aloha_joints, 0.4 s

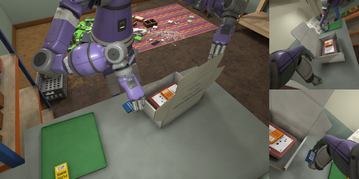R joints 54 49 -43 121 38 -87 50, 455 -185 130, -9 -1 -100, 100 3 -9, 37, tips 15 20 124, 21 71 125, 4 72 125, -13 72 122. L joints 52 59 -26 104 91 -72 -33, 466 237 191, 4 -8 -100, -50 86 -9, 70, tips 15 -4 124, 21 -90 125, 4 -89 125, -12 -89 121. Torso joints 500. Base. Camera 820 -409 677, -58 35 -74, 54 84 -3
[0.905, 1.023, -0.462, 1.814, 1.580, -1.255, -0.570, 0.73, 0.015, -0.004, 0.124, 0.021, -0.090, 0.125, 0.004, -0.089, 0.125, -0.012, -0.089, 0.121, 0.936, 0.852, -0.757, 2.120, 0.667, -1.526, 0.866, 0.38, 0.015, 0.020, 0.124, 0.021, 0.071, 0.125, 0.004, 0.072, 0.125, -0.013, 0.072, 0.122, 0.500, 0.000, 0.000, 0.000]

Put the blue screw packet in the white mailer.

[0.906, 1.025, -0.460, 1.816, 1.583, -1.255, -0.569, 0.73, 0.015, -0.004, 0.124, 0.021, -0.089, 0.125, 0.004, -0.089, 0.125, -0.012, -0.090, 0.121, 1.016, 0.592, -0.929, 2.106, 0.439, -1.634, 0.994, 0.22, 0.015, 0.044, 0.118, 0.021, 0.058, 0.122, 0.004, 0.064, 0.123, -0.013, 0.070, 0.121, 0.499, 0.000, 0.000, 0.000]
